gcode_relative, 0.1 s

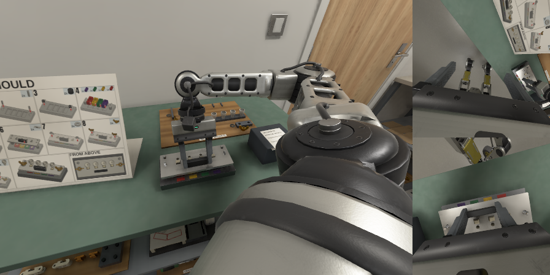R 294 -299 64, -27 23 -94, 63 78 0, 60. L 435 41 304, 0 0 -100, 0 -100 0, 110. Base. Head -53 40. Camera 91 -69 406, 46 -62 -64, -80 -60 0

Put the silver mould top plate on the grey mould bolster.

T1 G91 G1 X0.1 Y0.0 Z-1.0 A0.0 B0.0 C0.0 S73.7
